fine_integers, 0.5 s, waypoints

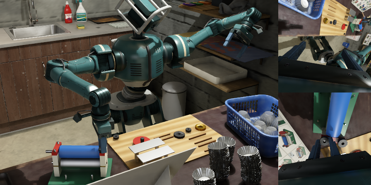R 523 -387 147, 0 0 -100, -99 11 0, 26. L 264 420 346, 10 -61 -79, -2 -79 61, 110. Base. Camera 1522 -715 851, -82 39 -42, 43 90 0
52337,-38720,14693,-20968,23380,-40,2556,26410,41964,34583,24799,151,1319,11000,0,0,0

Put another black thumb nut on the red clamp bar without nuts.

52310,-38766,14755,-21000,23362,-29,4156,26399,41881,34550,24829,49,1271,11000,10,3,-7
